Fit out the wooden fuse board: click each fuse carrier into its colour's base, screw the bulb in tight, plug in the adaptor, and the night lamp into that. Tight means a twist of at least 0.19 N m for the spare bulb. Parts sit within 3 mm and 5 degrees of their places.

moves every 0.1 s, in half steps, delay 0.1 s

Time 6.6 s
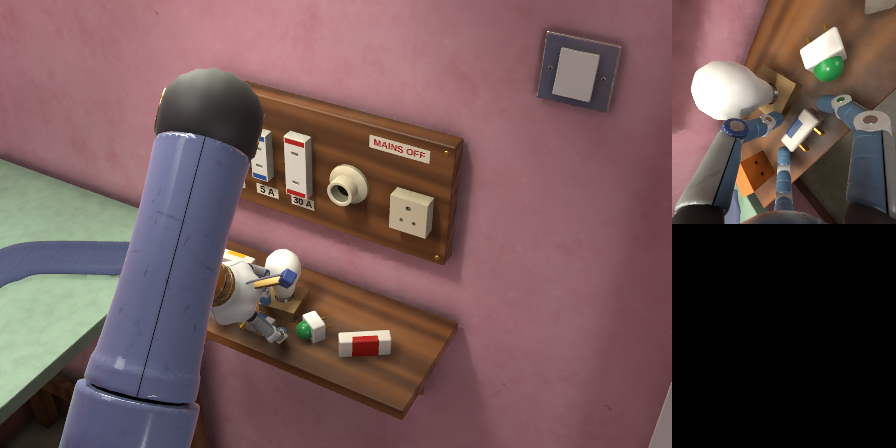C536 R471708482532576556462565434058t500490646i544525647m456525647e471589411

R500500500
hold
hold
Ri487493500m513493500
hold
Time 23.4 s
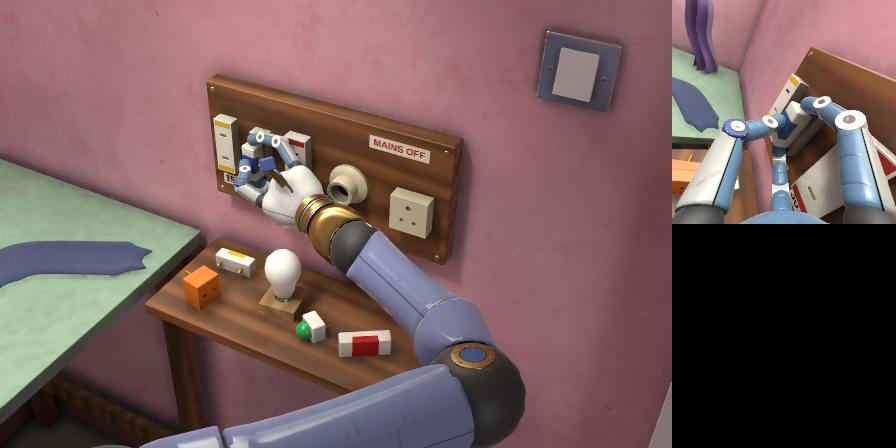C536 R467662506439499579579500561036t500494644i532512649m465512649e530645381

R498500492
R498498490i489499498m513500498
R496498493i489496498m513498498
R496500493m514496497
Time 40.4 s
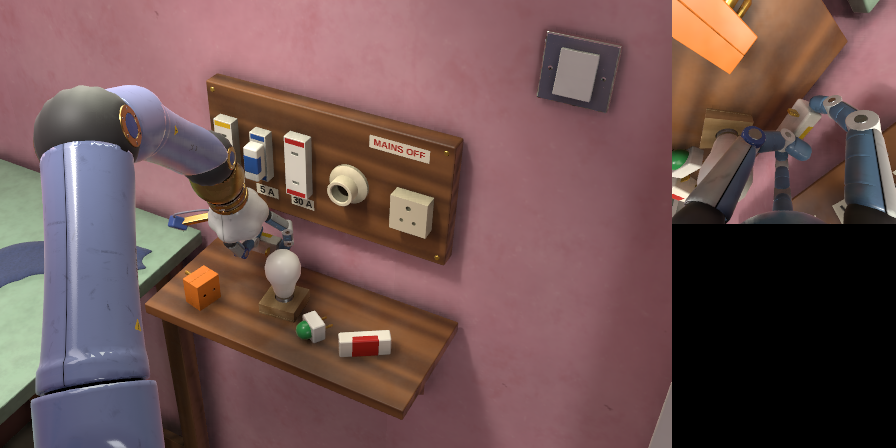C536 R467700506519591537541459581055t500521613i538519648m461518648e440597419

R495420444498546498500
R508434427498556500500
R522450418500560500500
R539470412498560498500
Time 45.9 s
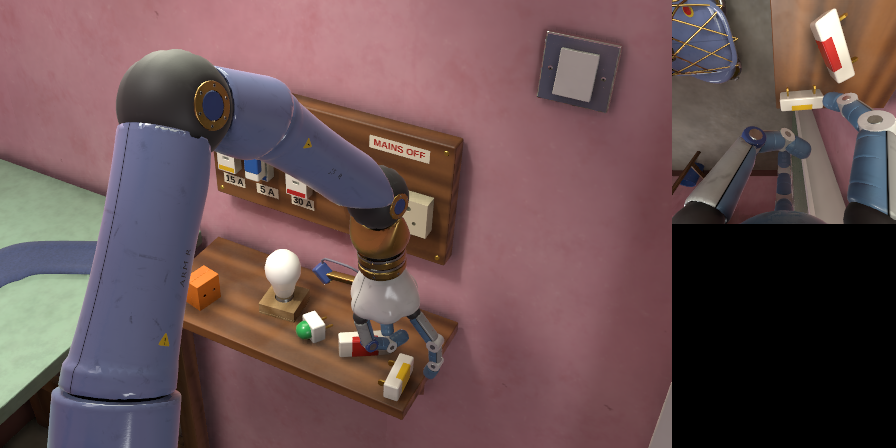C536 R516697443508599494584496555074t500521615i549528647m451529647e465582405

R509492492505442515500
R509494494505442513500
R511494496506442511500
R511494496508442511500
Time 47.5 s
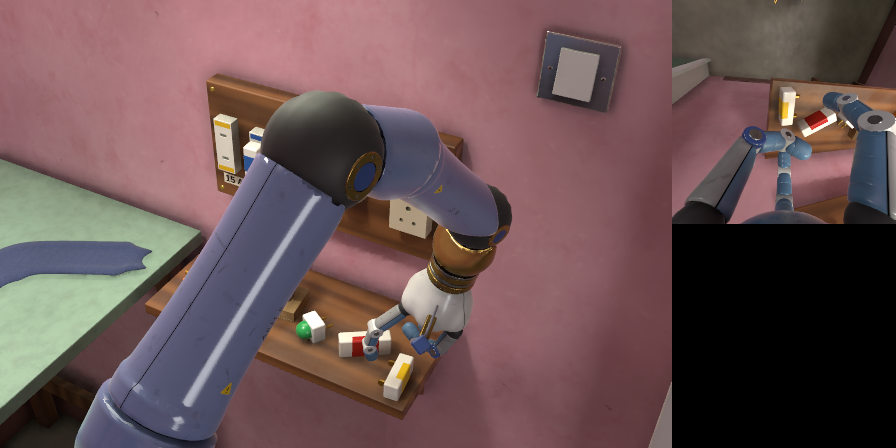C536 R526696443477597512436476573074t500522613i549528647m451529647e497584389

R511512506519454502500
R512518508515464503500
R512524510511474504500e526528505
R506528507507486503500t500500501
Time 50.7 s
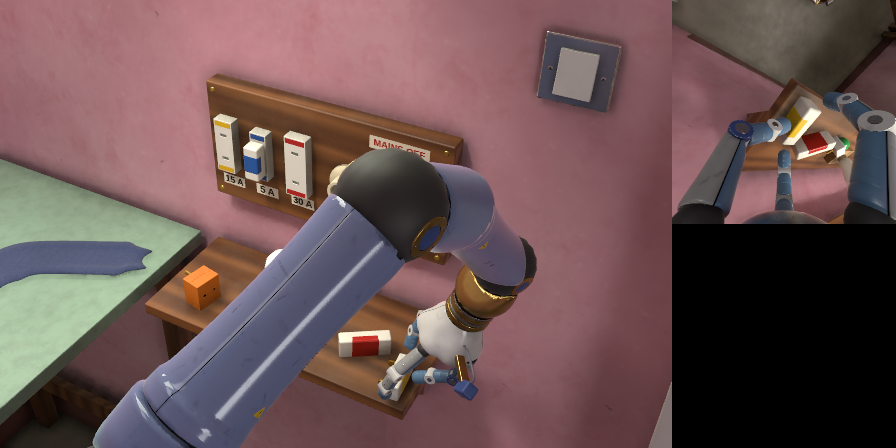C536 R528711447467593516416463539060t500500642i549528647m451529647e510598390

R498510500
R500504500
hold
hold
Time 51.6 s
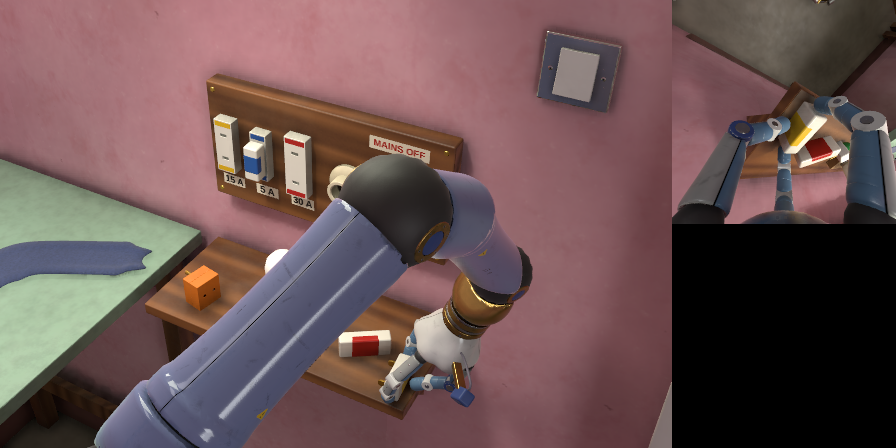C536 R527714447467593516416463539047t500499642i540523647m460523647e510599391

Ri487494500
Ri488495499
Ri488496499m512496499
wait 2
R499496496
R496488493
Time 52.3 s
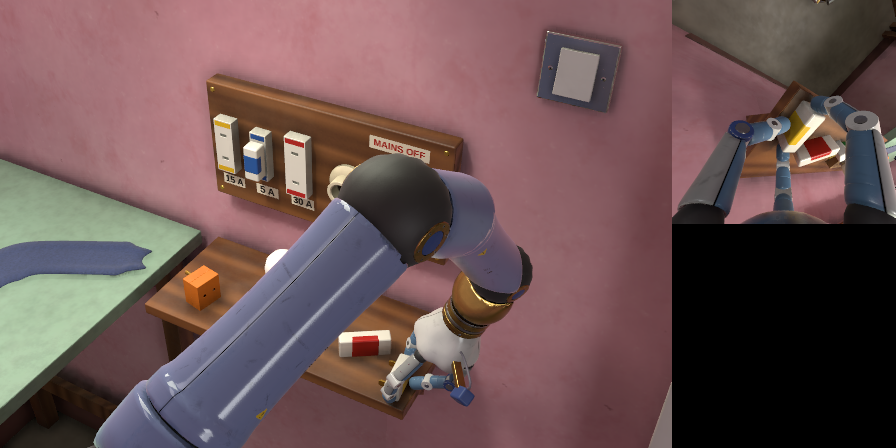C536 R527714447467593516416463539043t500499642i538520648m461521648e510599391

R494474489
R493464487
R493464487
R494472489
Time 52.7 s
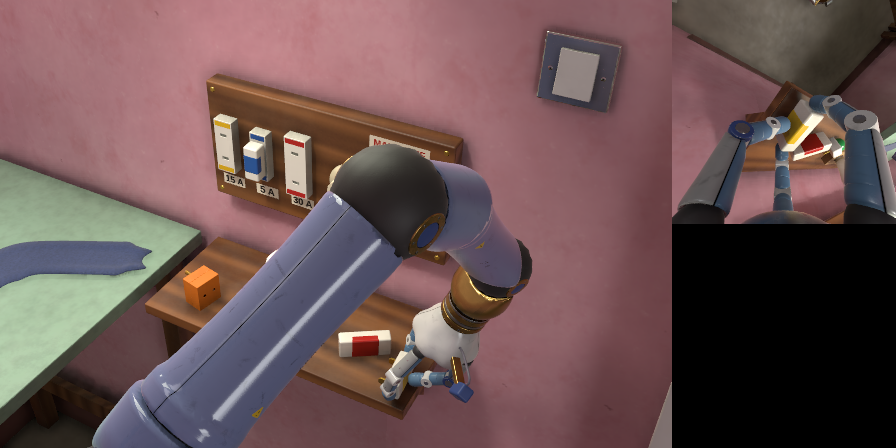C536 R526709445467593516416463539042t500500642i538518649m461519648e509595388

R496482493
R497488496498500500500
R500494498
hold
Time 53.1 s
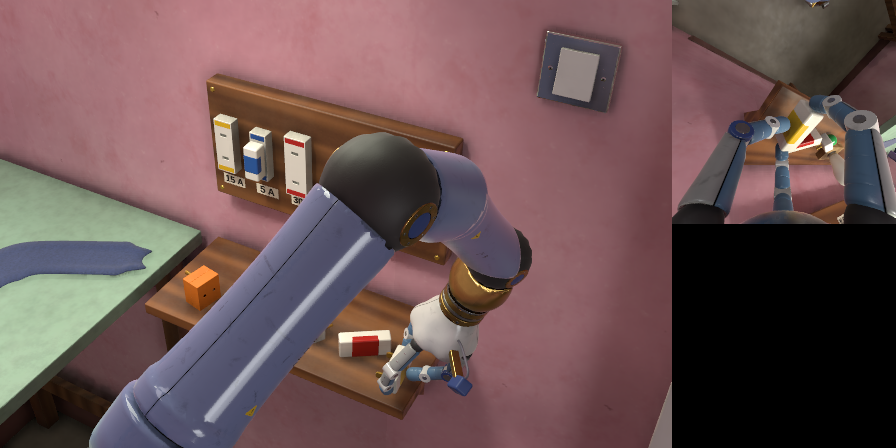C536 R525705443467593516416463539042t500499642i538518649m461519648e507591387

hold
hold
R490484500499504504500
R480468500498508509500
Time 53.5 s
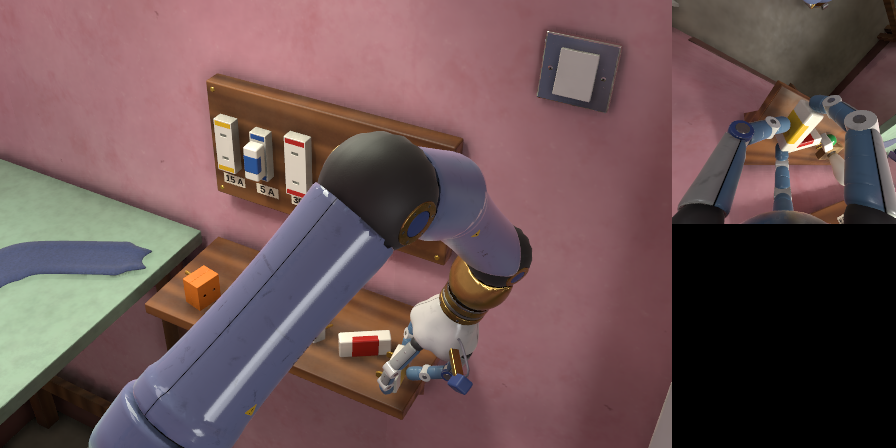C536 R525704443467593516416463539042t500499642i538518649m461519648e507591387

R465456509494516520500
R451454520490524533500
R441454532488530541500
R432456538487534548500
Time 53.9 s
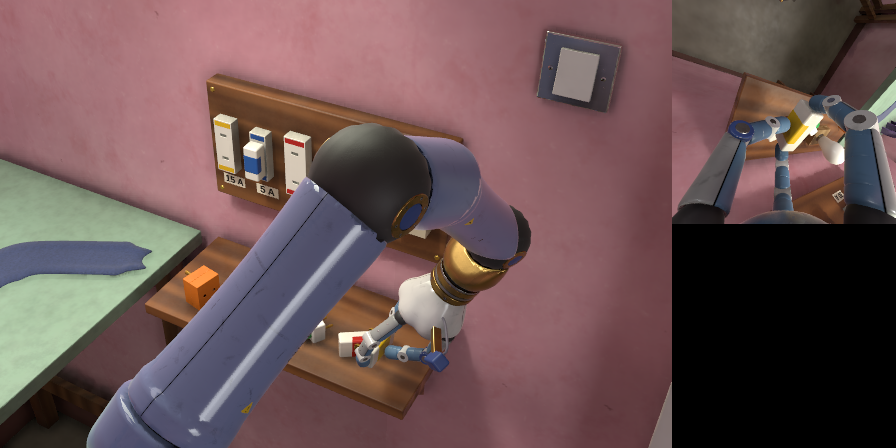C536 R516695446454587516429453552042t500499642i538518649m461519648e505589386

R428458545486538550500
R425458550486538550500
R418458558488538549500
R415458562488538549500e499510516
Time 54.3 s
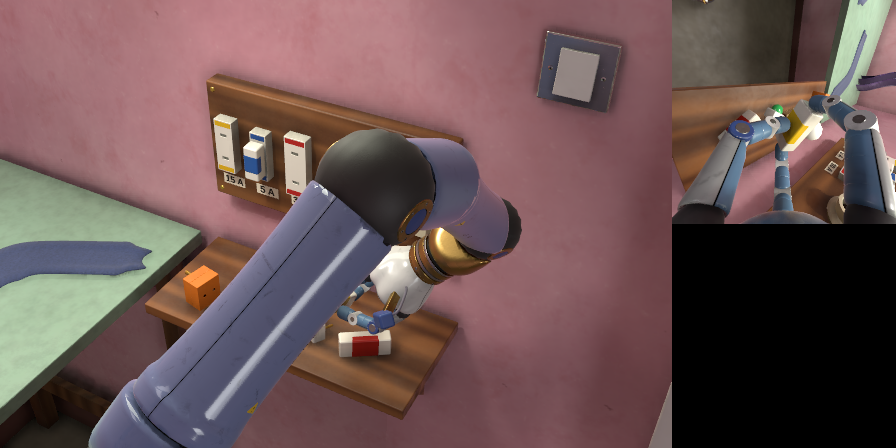C536 R502687454434572522460442571042t500499642i538518649m461518648e506591388

R415458564486538552500
R416460566486538552500
R416464568488538549500
R416466570488538549500
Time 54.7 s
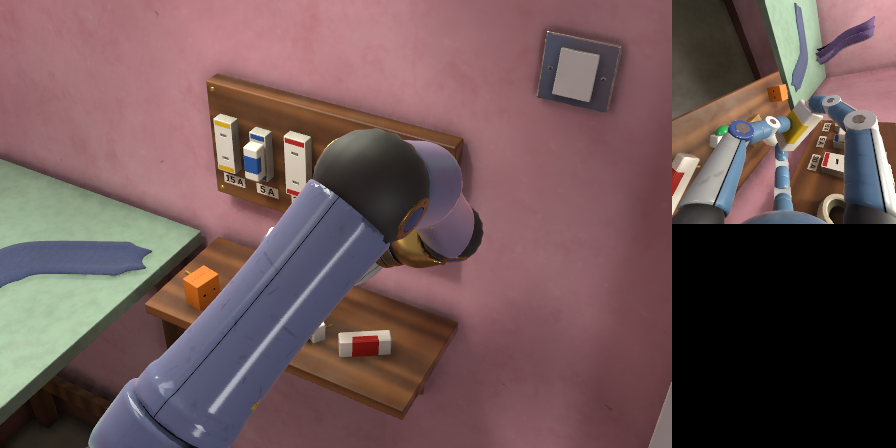C536 R483678468421549536502443582042t500499642i538518649m461518648e505593391

R419468572488538549500
R423468571486538550500
R428472568486540550500
R434476565487540548500
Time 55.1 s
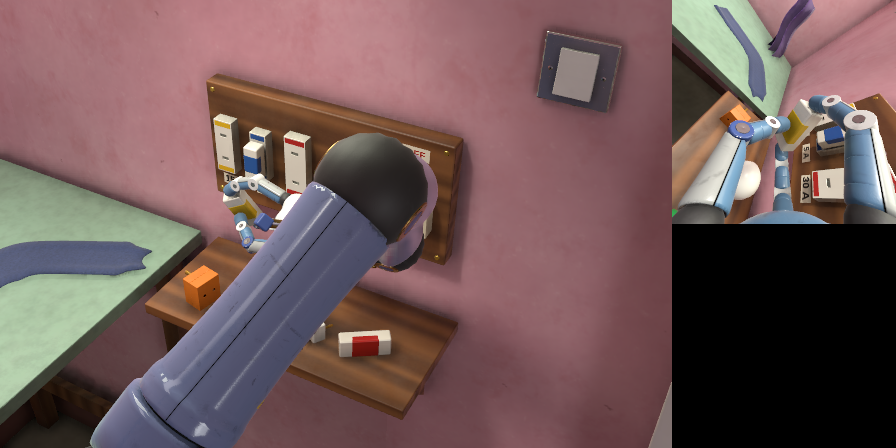C536 R464669486420522556546463580042t500499642i538518649m461518648e506596394

R443480563489536545500
R451482559488534541500
R463486557489528535500
R474488552491522526500
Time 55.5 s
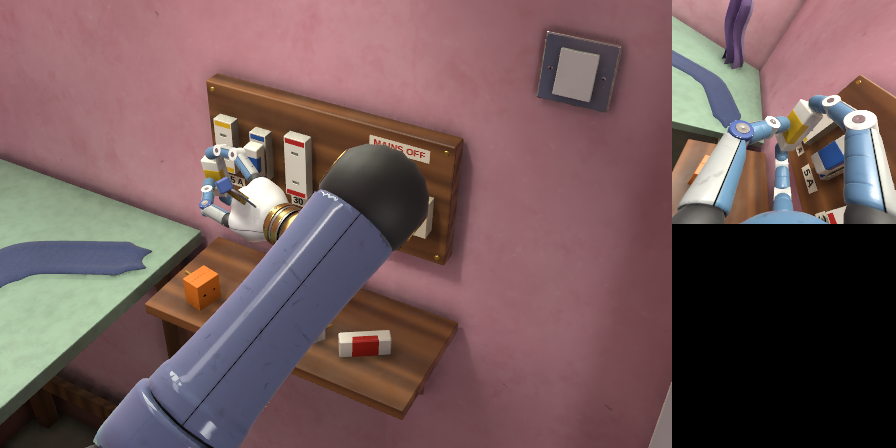C536 R452664499433505574573488568042t500499642i538518649m461518648e506601398

R488492541495516517500
R498494529498508509500
R501498516499504504500
hold
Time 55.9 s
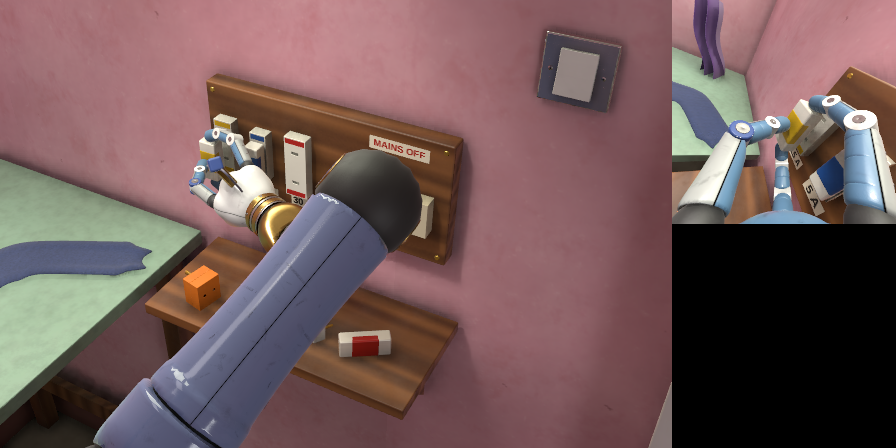C536 R450662507439501579579499561042t500499642i538518649m461518648e506605402

R500500502
hold
hold
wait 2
R502498502
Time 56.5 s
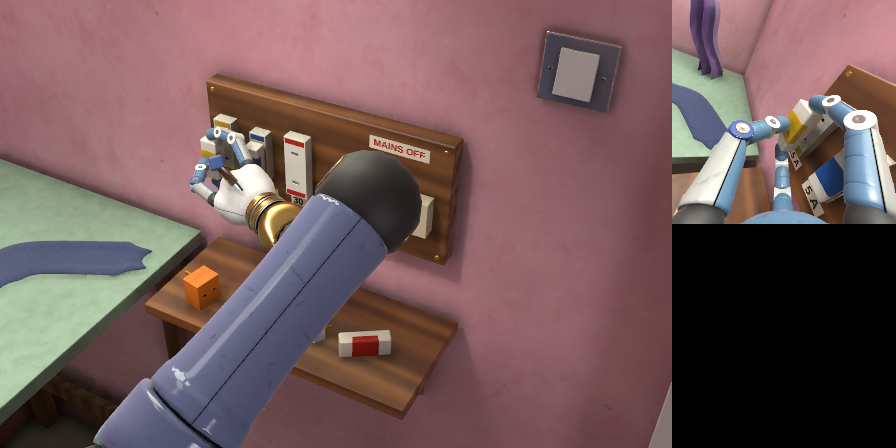C536 R450662508439501579579499561042t500499642i538518649m461518648e506605402

R505496503502498500500
R503496505
R503498505
R502500508
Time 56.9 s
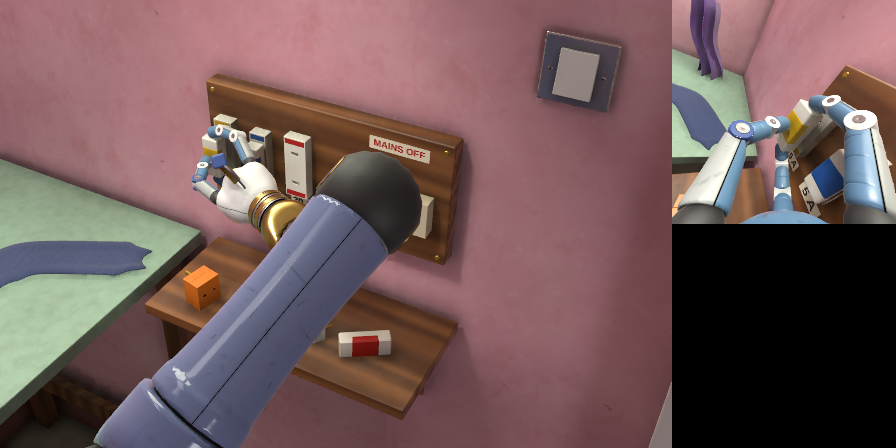C536 R451662509439500579579499561042t500499642i538518649m461518648e506606402

R502502508
R504500511
R509498513
R510498510
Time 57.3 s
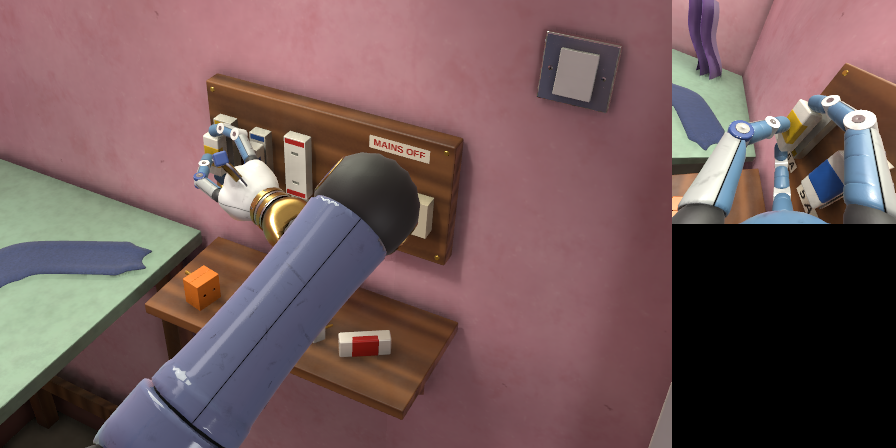C536 R451662511438500579579499562041t500499642i538517648m460517648e505606403

R508498509
hold
R503498505
Rt500502498
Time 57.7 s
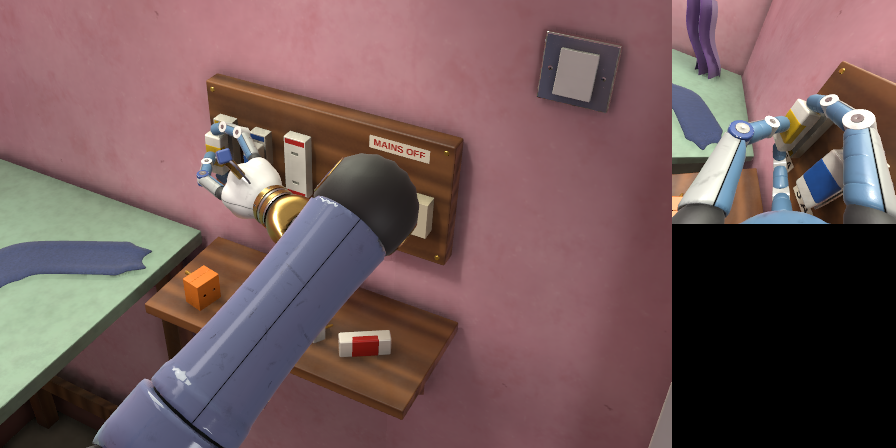C536 R452662512438500579579499562040t500499643i537516648m460515648e505607404

Rt500504495
hold
Rt500505494
Rt500506495
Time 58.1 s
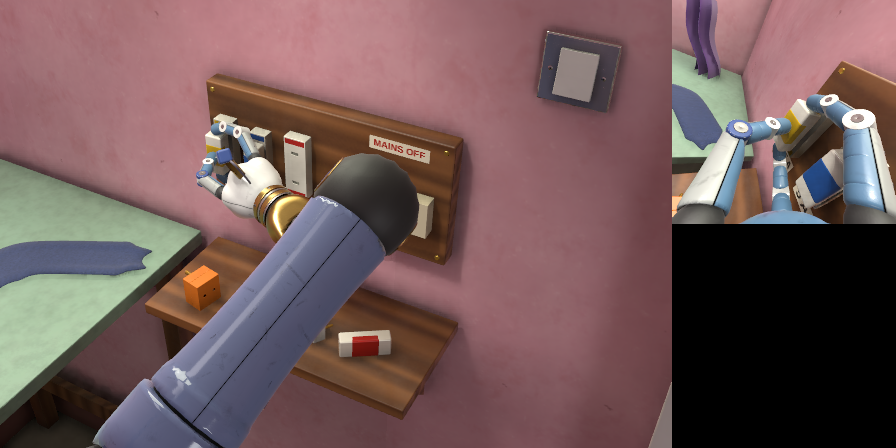C536 R452662512438500579579499562040t500501640i537515648m460515648e505607404

R504500507t500508494
R504500509
R507498515t500504496
R510498518
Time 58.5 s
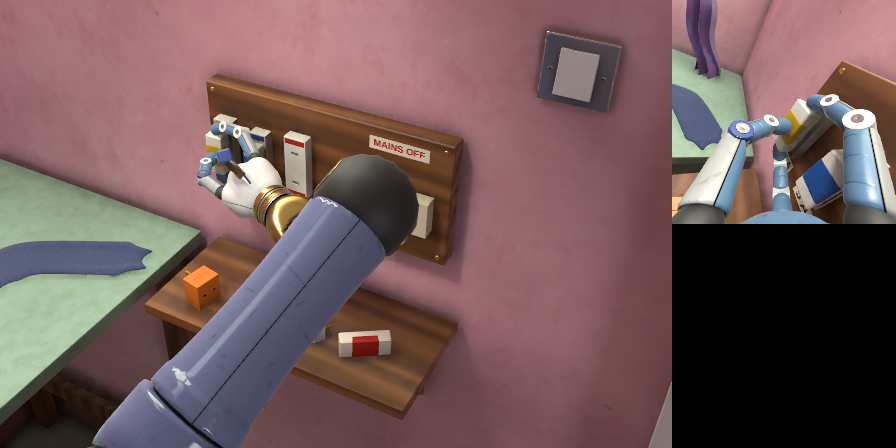C536 R452662512438500579579499562040t500501639i537516648m460516648e505607404

R513498522
R513500522t500507494
R510500518t500508494
R510500520t500510493
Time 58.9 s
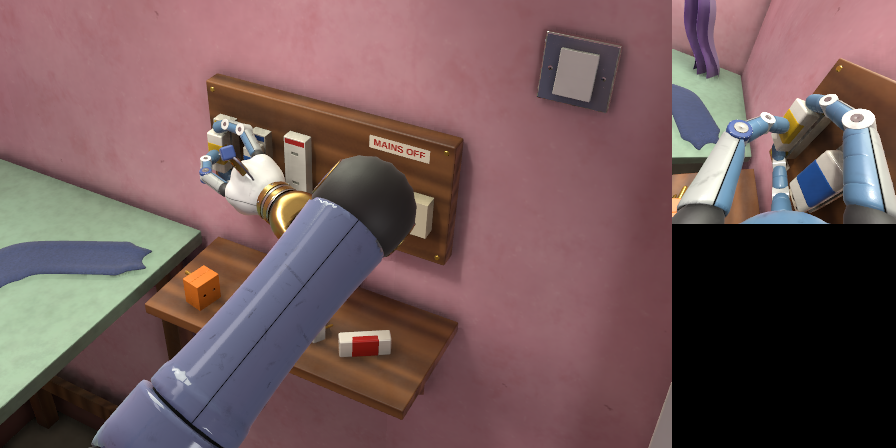C536 R453662514438500578578499562040t500498639i537514648m460514648e505608405

hold
hold
R507500515t500503503
R506498511t500507502
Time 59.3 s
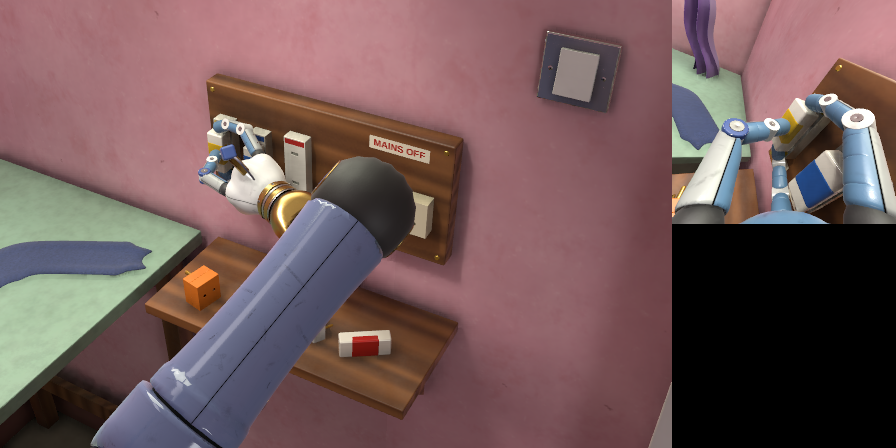C536 R453662514438500578578499562039t500499638i537514648m460513648e505608405

R503498505t500506503
R498500500t500515495
R497500496t500515490
R497500495t500507495i489498498m513499498
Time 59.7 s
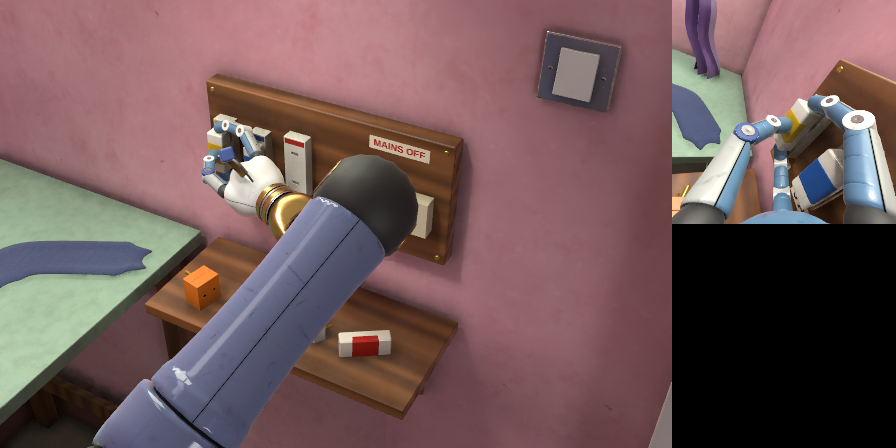C536 R453662512438500579579499562043t500503642i537518649m460518649e505607404

R499500494
R501500494t500492501
Rt500488503
hold
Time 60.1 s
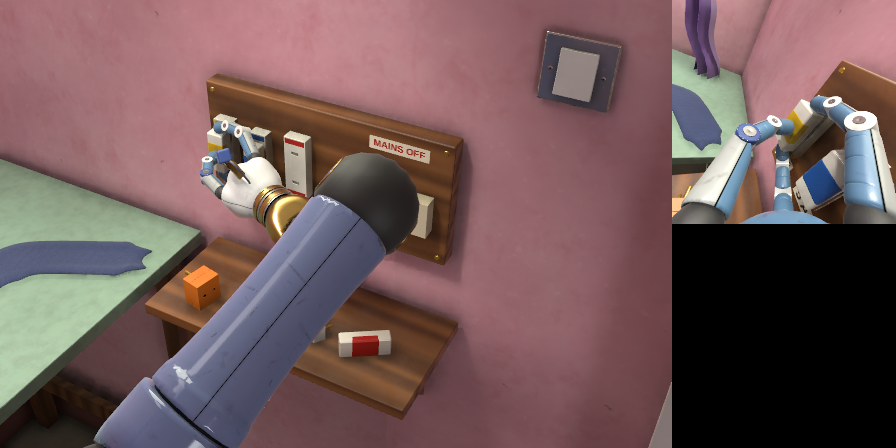C536 R452662512439500579579499561044t500502640i538520649m461520649e505607404

Rt500497500
Rt500505497
Rt500508495i510506500m490506500
Rt500503500i517510499m483510499
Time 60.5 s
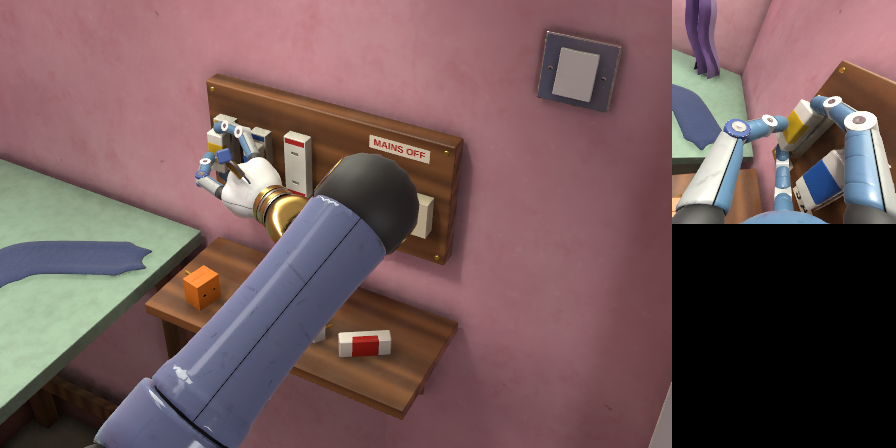C536 R452662512439500579579499561044t500498641i538521649m461520649e505607404

Rt500499502i517510499m482510499
Rt500498503i515509498m486508498
Ri504503498m497503498
Ri499500499m502501499
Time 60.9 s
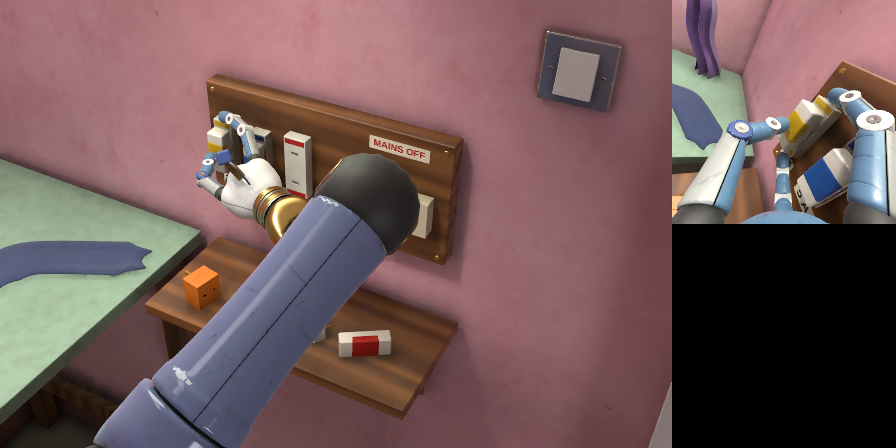C536 R452662511439500579579499561072t500499642i556531648m442531648e505607404

Rm504499499
hold
hold
Rm501500500
Ri499500499
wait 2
R501502484499498496500
R503504465496496489500
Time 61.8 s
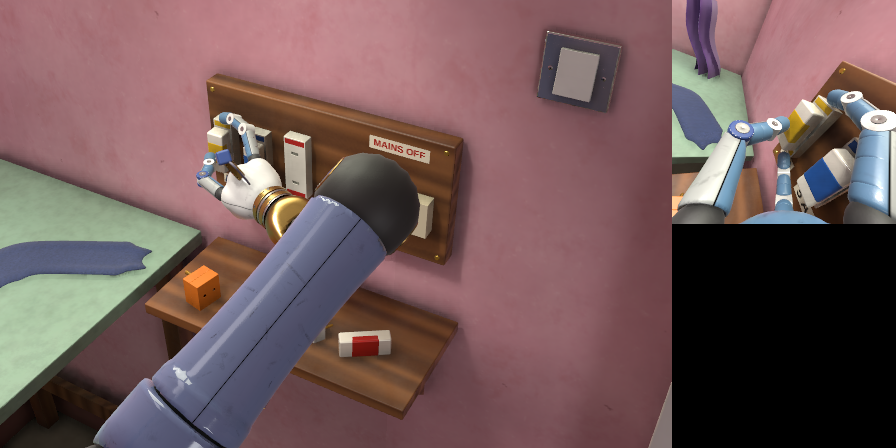C536 R452662511439500579579499561067t500499643i553530646m447530647e505607404

R516510448493492475500
R533518440490486461500
R550524437486482452500
R560528433485482446500
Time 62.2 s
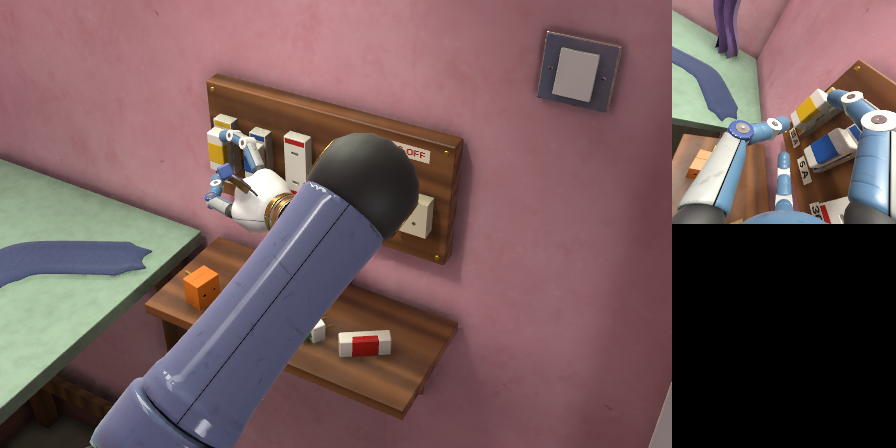C536 R457666500435518574573486567067t500499643i553531646m447530647e504598398

R570532431484480442500
R579538429482480442500
R584542430482480442500
R586544431482482442500
